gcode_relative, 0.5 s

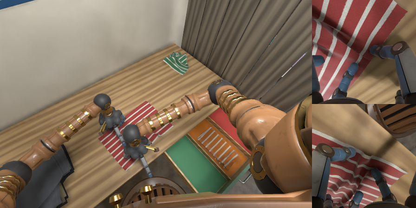R 370 16 839, 0 0 -100, -25 97 0, 58, tips 0 -39 179, 146 0 157, 0 39 179, -146 0 157. L 567 127 840, 0 0 -100, -28 96 0, 46, tips 0 32 179, 146 0 157, 0 -33 179, -146 0 157. Base. Head -15 57. Camera 104 -17 1738, 52 -14 -84, -26 -97 0

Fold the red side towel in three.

T1 G91 G1 X0.5 Y0.0 Z0.9 A0.0 B0.0 C0.0 S48.4
T1 M100 (thumb) 0.0 8.0 -1.2
T1 M100 (middle) 0.0 -6.5 -0.8
T2 G91 G1 X-0.5 Y-0.4 Z-2.4 A0.0 B0.0 C0.0 S36.4
T2 M100 (thumb) 0.0 -4.2 -0.1
T2 M100 (middle) -0.2 5.8 -0.5
